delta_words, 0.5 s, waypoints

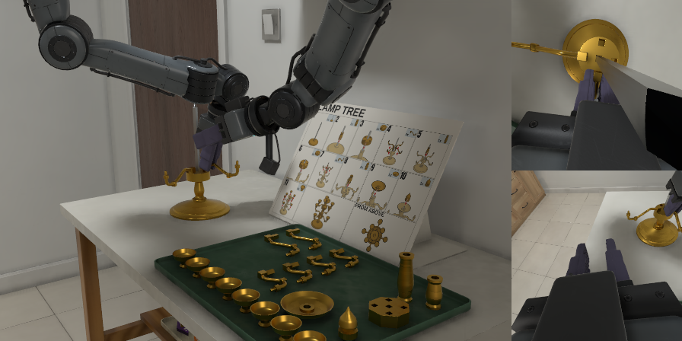R -96 209 1071, -75 37 55, 59 0 81, 27. L -122 326 1357, -29 94 18, 53 0 85, 11. Base. Camera 450, -1 25 97, 100 2 0

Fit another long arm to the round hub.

R tipaway 0 L down 5 close 11 B500500500
